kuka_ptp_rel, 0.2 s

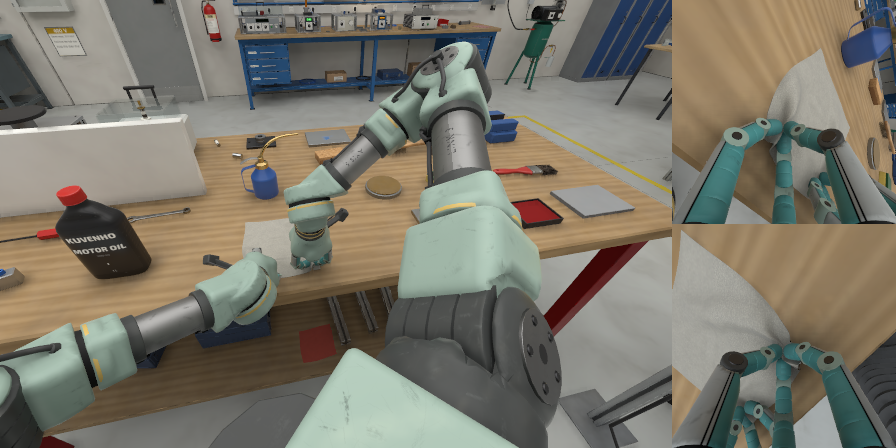R joints -43 115 13 131 -138 69 94, 377 -434 16, 22 -22 -95, -67 67 -31, 5, tips 0 -11 147, 9 3 146, -9 5 146. L joints 80 -23 -108 78 -165 64 64, 458 -350 17, 54 -55 -64, 45 -46 77, 3, tips 0 8 147, 10 -5 147, -8 -4 147. Torso joints 370. Camera 71 -74 533, 41 -64 -65, -84 -55 0

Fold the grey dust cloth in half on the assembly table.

R: PTP_REL {A1 -0.03, A2 0.00, A3 0.02, A4 -0.05, A5 0.03, A6 -0.03, A7 -0.03}
R: GRIP(0.0)
R: SET_thumb({thumb_x 0.0, thumb_y 3.0, thumb_z -0.2})
R: SET_index({index_x -1.3, index_y -1.2, index_z 0.0})
R: SET_middle({middle_x 2.1, middle_y -1.3, middle_z -0.4})
L: PTP_REL {A1 -0.02, A2 -0.02, A3 0.00, A4 -0.07, A5 0.04, A6 -0.05, A7 -0.03}
L: GRIP(0.0)
L: SET_thumb({thumb_x 0.0, thumb_y -3.3, thumb_z -0.3})
L: SET_index({index_x -2.9, index_y 1.8, index_z -0.9})
L: SET_middle({middle_x 3.0, middle_y 1.5, middle_z -0.2})
